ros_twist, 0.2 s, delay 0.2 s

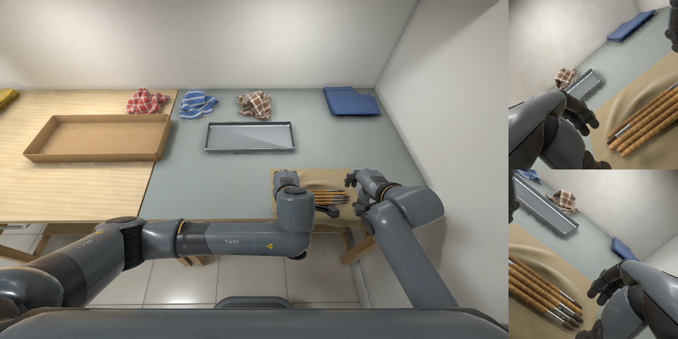R 436 -294 67, 13 0 -99, 99 0 13, 47, tips 17 15 124, 26 79 125, 6 79 125, -13 40 67. L 435 -96 66, 13 0 -99, -99 0 -13, 47, tips 17 -15 123, 26 -79 125, 6 -79 125, -13 -40 67. Base. Head 0 54. Camera 122 0 629, 58 0 -81, 0 -100 0

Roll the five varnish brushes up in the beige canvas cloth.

right_twist: {linear: {x: 0.128, y: 0.001, z: -0.025}, angular: {x: -0.02, y: 0.18, z: 0.00}}
right_gripper: {position: 0.048}
right_thumb: {thumb_x: 0.000, thumb_y: 0.000, thumb_z: 0.000}
right_index: {index_x: 0.000, index_y: 0.000, index_z: 0.000}
right_middle: {middle_x: 0.000, middle_y: 0.000, middle_z: 0.000}
right_ring: {ring_x: 0.000, ring_y: 0.000, ring_z: 0.000}
left_twist: {linear: {x: 0.127, y: 0.001, z: -0.022}, angular: {x: 0.01, y: 0.19, z: 0.00}}
left_gripper: {position: 0.047}
left_thumb: {thumb_x: 0.000, thumb_y: 0.000, thumb_z: 0.000}
left_index: {index_x: 0.000, index_y: 0.000, index_z: 0.000}
left_middle: {middle_x: 0.000, middle_y: 0.000, middle_z: 0.000}
left_ring: {ring_x: 0.000, ring_y: 0.000, ring_z: 0.000}
cmd_vel: {linear: {x: 0.000, y: 0.000}, angular: {z: 0.00}}
head: {pan: 0.00, tilt: 0.00}
